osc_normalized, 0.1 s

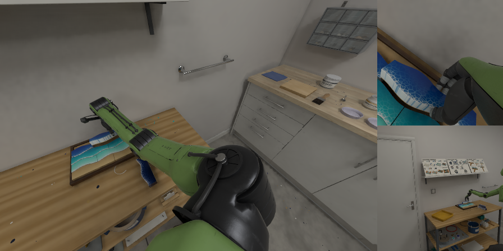R 725 -230 921, -14 12 -98, 93 -32 -17, 29, tips 15 24 124, 24 69 126, 7 67 125, -10 43 56. Base. Head -57 46. Camera 94 -68 1466, 38 -59 -72, -84 -54 0

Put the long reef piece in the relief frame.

[0.002, 0.000, -0.004, 0.000, 0.000, 0.000, 0.69, 0.000, 0.000, 0.000, 0.000, 0.000, 0.000, 0.000, 0.000, 0.000, 0.000, 0.000, 0.000, 0.000, 0.000, 0.000, 0.000, 0.000]
